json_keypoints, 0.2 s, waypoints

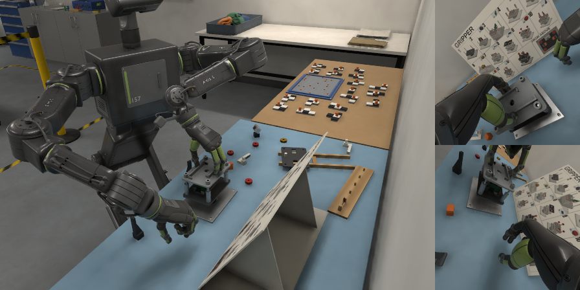R 560 -182 58, 0 1 -100, 10 100 0, 31, tips 15 24 125, 24 70 125, 6 69 125, -10 40 66, -21 39 59. L 442 0 130, 0 1 -100, -92 -40 0, 49, tips 15 -15 124, 24 -79 126, 6 -79 125, -10 -43 55, -22 -42 51. Base. Camera 1116 -468 673, -69 52 -50, 61 79 -2
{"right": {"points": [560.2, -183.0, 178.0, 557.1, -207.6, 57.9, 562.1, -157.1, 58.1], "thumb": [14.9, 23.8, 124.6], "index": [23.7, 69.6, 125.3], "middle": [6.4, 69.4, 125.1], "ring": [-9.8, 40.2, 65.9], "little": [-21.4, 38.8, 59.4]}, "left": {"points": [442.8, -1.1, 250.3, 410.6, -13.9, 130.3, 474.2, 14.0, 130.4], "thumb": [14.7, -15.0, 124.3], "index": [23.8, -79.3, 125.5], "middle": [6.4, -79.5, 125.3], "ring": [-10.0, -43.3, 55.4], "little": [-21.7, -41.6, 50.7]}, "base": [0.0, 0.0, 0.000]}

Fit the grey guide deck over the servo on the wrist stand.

{"right": {"points": [560.3, -183.6, 177.6, 557.2, -208.4, 57.5, 562.2, -157.9, 57.7], "thumb": [15.0, 23.9, 124.7], "index": [23.7, 69.5, 125.3], "middle": [6.4, 69.5, 125.0], "ring": [-9.8, 40.1, 65.9], "little": [-21.2, 38.8, 59.5]}, "left": {"points": [442.7, -0.2, 231.7, 417.6, -10.3, 111.6, 467.8, 11.7, 111.8], "thumb": [16.2, -38.9, 119.4], "index": [22.6, -66.8, 123.7], "middle": [6.0, -66.8, 122.4], "ring": [-10.3, -42.7, 55.6], "little": [-21.1, -41.1, 51.6]}, "base": [0.4, 0.0, 0.000]}
